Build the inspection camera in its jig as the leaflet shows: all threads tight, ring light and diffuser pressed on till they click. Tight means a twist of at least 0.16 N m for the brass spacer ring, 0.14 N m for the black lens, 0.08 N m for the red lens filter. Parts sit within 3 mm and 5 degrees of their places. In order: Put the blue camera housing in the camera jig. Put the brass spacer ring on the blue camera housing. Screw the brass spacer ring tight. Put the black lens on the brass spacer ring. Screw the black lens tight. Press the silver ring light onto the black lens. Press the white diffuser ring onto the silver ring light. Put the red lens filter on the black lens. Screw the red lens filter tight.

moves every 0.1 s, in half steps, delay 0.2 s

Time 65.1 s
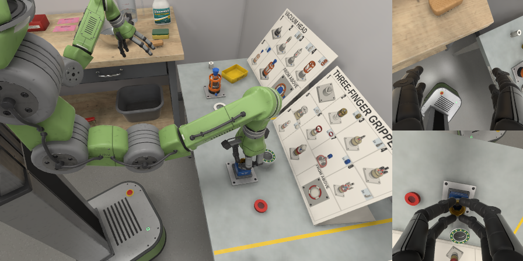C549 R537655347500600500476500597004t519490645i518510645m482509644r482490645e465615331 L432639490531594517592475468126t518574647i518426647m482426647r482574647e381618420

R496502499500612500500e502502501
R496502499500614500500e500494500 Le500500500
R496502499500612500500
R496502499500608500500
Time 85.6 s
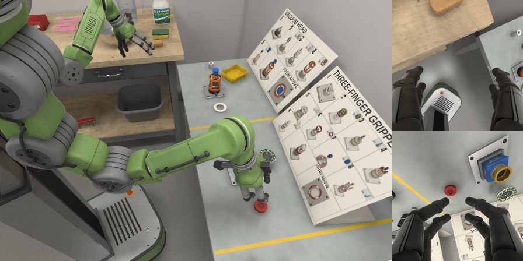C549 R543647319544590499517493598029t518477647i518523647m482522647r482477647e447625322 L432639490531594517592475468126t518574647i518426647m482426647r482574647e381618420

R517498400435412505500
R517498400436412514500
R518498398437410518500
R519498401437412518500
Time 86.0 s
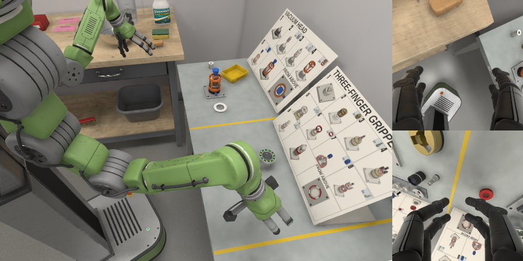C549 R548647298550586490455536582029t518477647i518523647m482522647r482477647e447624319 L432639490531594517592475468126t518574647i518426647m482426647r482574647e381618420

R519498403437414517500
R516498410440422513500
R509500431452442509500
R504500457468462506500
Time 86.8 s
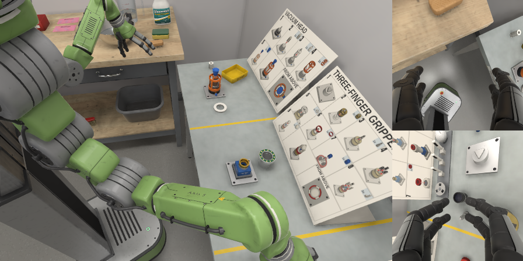C549 R554647266550583477414546477029t518477647i518523647m482522647r482477647e456619310 L432639490531594517592475468126t518574647i518426647m482426647r482574647e381618420

hold
hold
hold
R503502499504500506500
R508506494508500513500
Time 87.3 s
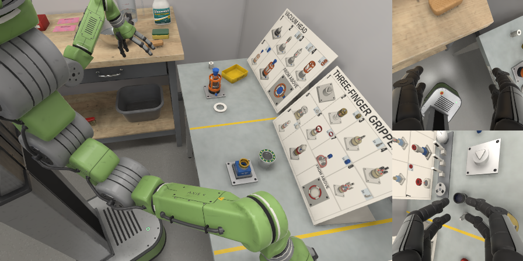C549 R554647266551583477414546477029t518477647i518523647m482522647r482477647e456620311 L432639490531594517592475468126t518574647i518426647m482426647r482574647e381618420

R518512489512500525500
R526518486517500537500
R530522485521500545500
R530524485521500545500
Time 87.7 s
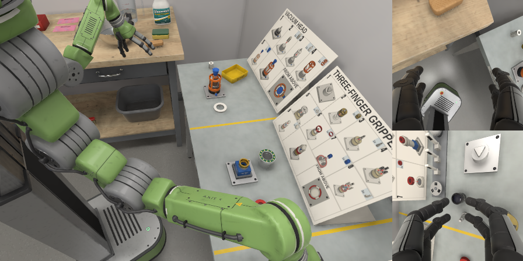C549 R557650265535592484407532480029t518477647i518523647m482522647r482477647e468613305 L432639490531594517592475468126t518574647i518426647m482426647r482574647e381618420

R525524488520500541500
R518526489517500537500
R508528494512500525500
R503532499505500510500
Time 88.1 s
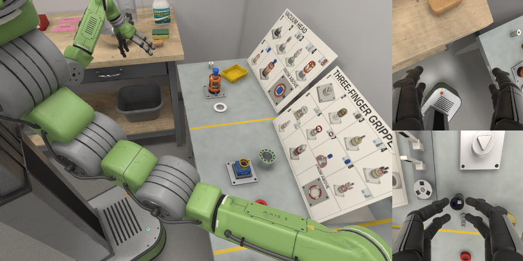C549 R562656262508600497402508482029t518477647i518523647m482522647r482477647e484599297 L432639490531594517592475468126t518574647i518426647m482426647r482574647e381618420

R497532501
R497522501
R497510501
hold
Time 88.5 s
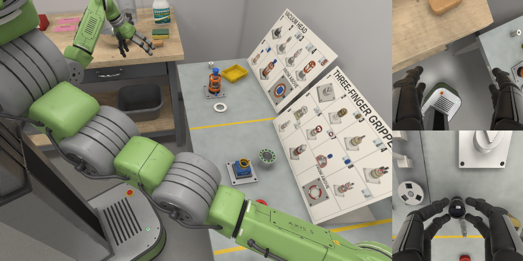C549 R563663262499600501402499483029t518477647i518523647m482522647r482477647e493590293 L432639490531594517592475468126t518574647i518426647m482426647r482574647e381618420

hold
R498498499
Rt500501500i500499500m500498500r500502500
Rt500507500i500495500m500494500r500506500
Rt500505500
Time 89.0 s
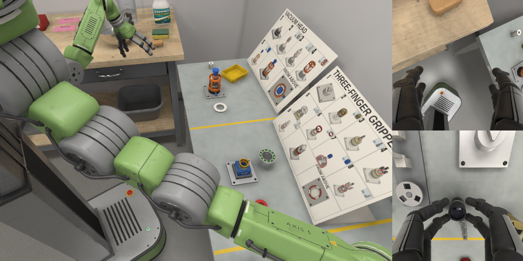C549 R563664262500600500402500482029t518477647i518523647m482522647r482477647e493591294 L432639490531594517592475468126t518574647i518426647m482426647r482574647e381618420

Rt500505500i500495500m500494500r500506500
Rt500505500i500495500m500495500r500506500
Ri500495500
Rt500502499i500497499m500495498r500504498
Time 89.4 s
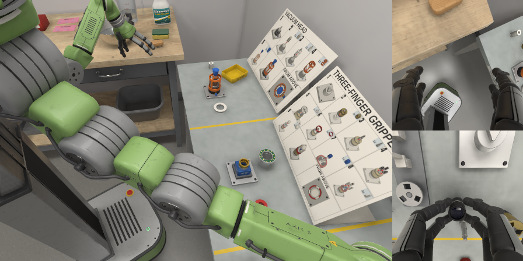C549 R563664262500600500402500483019t518483647i518518647m482516647r482483647e493591293 L432639490531594517592475468126t518574647i518426647m482426647r482574647e381618420

Rt500505498i500492497m500489496r500509496
Rt500509496i500487494m500484493r500514494
Rt500510496i500486494m500485493r500514494
Rm500487494
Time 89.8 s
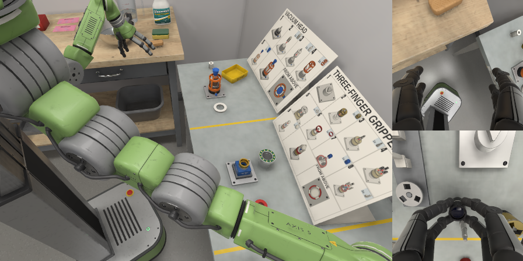C549 R563664262500600500402500482011t519486646i518513646m482511646r482488646e493591293 L432639490531594517592475468126t518574647i518426647m482426647r482574647e381618420

R497496501
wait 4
R497496501
hold
hold
R496482501499498497500
R494466504498492495500
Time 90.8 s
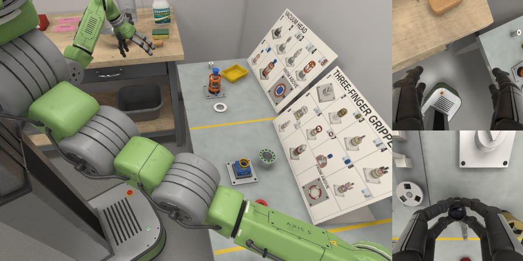C549 R563664262500600500402500482009t519487646i518512645m482510645r482489645e493591294 L432639490531594517592475468126t518574647i518426647m482426647r482574647e381618420

R492442518491476484500e459550528
R485422537486460474500e434574543
R474420563481450470500e419572557 Le502502501
R468428586479444469500
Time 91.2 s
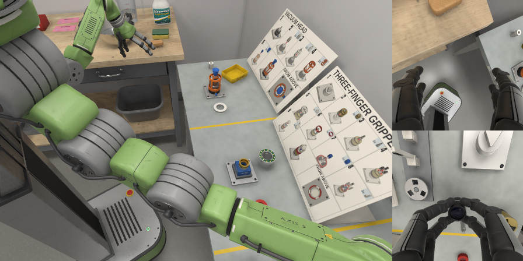C549 R563657263506600497403505475009t519487646i518512645m482510645r482489645e488596296 L432639490531594517592476468126t518574647i518426647m482426647r482574647e381618420

R463446602478442471500
R463460608479442476500
R464472610479444482500
R466480613481444487500
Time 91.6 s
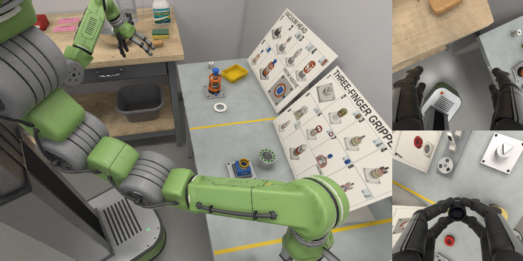C549 R557642282534594489427519435009t519487646i518512645m482510645r482489645e465613312 L432639490531594517592475468126t518574647i518426647m482426647r482574647e381618420

R466486613485444499500t499509496m501489495
R467490614490444511500
R467496614491442520500
R469502614493442527500
